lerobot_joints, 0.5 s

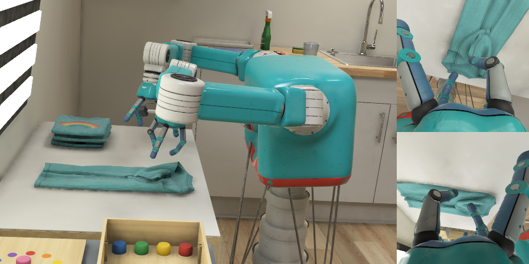R joints 84 52 -62 113 90 -86 -64, 436 -119 870, 8 17 -98, -80 60 4, 29, tips 0 -21 123, 96 0 108, 0 21 123, -96 0 108. L joints 92 46 -71 124 -93 86 80, 377 86 862, 15 -8 -99, 94 -30 16, 33, tips 0 23 123, 96 0 109, 0 -23 124, -96 0 109. Torso joints 309. Base. Camera 380 1572 1343, -6 -96 -28, -100 4 8
{"right_j1.pos": 83.7, "right_j2.pos": 51.5, "right_j3.pos": -62.0, "right_j4.pos": 113.1, "right_j5.pos": 90.5, "right_j6.pos": -86.1, "right_j7.pos": -64.0, "right_grip.pos": 23, "right_thumb_x.pos": 0.0, "right_thumb_y.pos": -20.8, "right_thumb_z.pos": 123.4, "right_index_x.pos": 96.4, "right_index_y.pos": 0.0, "right_index_z.pos": 108.1, "right_middle_x.pos": 0.0, "right_middle_y.pos": 21.3, "right_middle_z.pos": 123.3, "right_ring_x.pos": -96.4, "right_ring_y.pos": 0.0, "right_ring_z.pos": 108.4, "left_j1.pos": 92.1, "left_j2.pos": 46.4, "left_j3.pos": -70.8, "left_j4.pos": 124.2, "left_j5.pos": -93.1, "left_j6.pos": 85.5, "left_j7.pos": 79.7, "left_grip.pos": 26, "left_thumb_x.pos": 0.0, "left_thumb_y.pos": 23.1, "left_thumb_z.pos": 123.4, "left_index_x.pos": 95.9, "left_index_y.pos": 0.0, "left_index_z.pos": 108.6, "left_middle_x.pos": 0.0, "left_middle_y.pos": -23.0, "left_middle_z.pos": 123.7, "left_ring_x.pos": -96.3, "left_ring_y.pos": 0.0, "left_ring_z.pos": 108.5, "t1.pos": 309.4, "forward.pos": 0.0, "left.pos": 0.0, "turn_left.pos": 0.0}

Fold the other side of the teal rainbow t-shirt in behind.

{"right_j1.pos": 83.8, "right_j2.pos": 51.6, "right_j3.pos": -62.2, "right_j4.pos": 113.7, "right_j5.pos": 90.7, "right_j6.pos": -86.6, "right_j7.pos": -64.0, "right_grip.pos": 23, "right_thumb_x.pos": 0.0, "right_thumb_y.pos": -20.4, "right_thumb_z.pos": 123.4, "right_index_x.pos": 96.5, "right_index_y.pos": 0.0, "right_index_z.pos": 108.0, "right_middle_x.pos": 0.0, "right_middle_y.pos": 20.5, "right_middle_z.pos": 123.2, "right_ring_x.pos": -95.8, "right_ring_y.pos": 0.0, "right_ring_z.pos": 108.6, "left_j1.pos": 91.8, "left_j2.pos": 46.2, "left_j3.pos": -70.9, "left_j4.pos": 125.0, "left_j5.pos": -94.5, "left_j6.pos": 85.1, "left_j7.pos": 78.2, "left_grip.pos": 26, "left_thumb_x.pos": 0.0, "left_thumb_y.pos": 22.6, "left_thumb_z.pos": 123.4, "left_index_x.pos": 96.5, "left_index_y.pos": 0.0, "left_index_z.pos": 108.0, "left_middle_x.pos": 0.0, "left_middle_y.pos": -22.6, "left_middle_z.pos": 123.6, "left_ring_x.pos": -95.8, "left_ring_y.pos": 0.0, "left_ring_z.pos": 108.5, "t1.pos": 309.8, "forward.pos": -0.1, "left.pos": 0.0, "turn_left.pos": 0.0}
